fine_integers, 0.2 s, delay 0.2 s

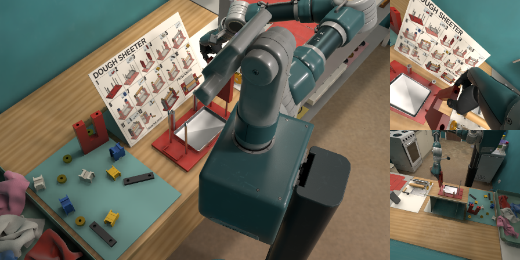R 327 -498 242, -14 6 -99, 95 -28 -15, 18, tips 15 23 124, 15 66 125, 6 45 62, -10 43 56, -22 41 51. Base. Camera -39 460 1220, 25 -55 -80, -91 -41 0
32689,-49822,24192,-24048,-18005,1164,1776,1486,2250,12422,1488,6556,12517,622,4496,6241,-1010,4318,5580,-2183,4148,5130,0,0,0

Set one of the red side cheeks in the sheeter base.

32666,-49931,23158,-24017,-17975,1232,295,1965,6161,10814,2163,2987,10739,621,4501,6236,-1023,4349,5553,-2119,4068,5157,-1,-18,1
